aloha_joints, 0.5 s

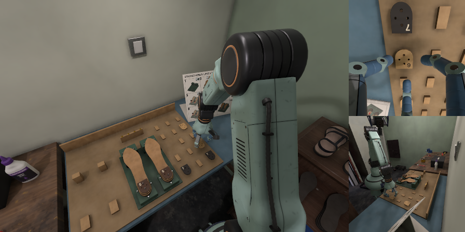R joints 27 23 115 6 37 -91, 379 -195 62, -1 1 -100, 50 87 1, 57, tips 0 -36 146, 32 18 146, -31 18 146. Torso joints 280. Base. Camera 44 167 676, 63 -38 -68, -52 -86 0
[0.463, 0.400, 1.999, 0.111, 0.640, -1.596, 0.40, 0.000, -0.036, 0.146, 0.032, 0.018, 0.146, -0.031, 0.018, 0.146, 0.280, 0.000, 0.000, 0.000]

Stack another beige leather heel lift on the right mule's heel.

[0.469, 0.408, 1.997, 0.115, 0.627, -1.614, 0.40, 0.000, -0.036, 0.146, 0.032, 0.019, 0.146, -0.032, 0.018, 0.146, 0.280, 0.000, 0.000, 0.000]
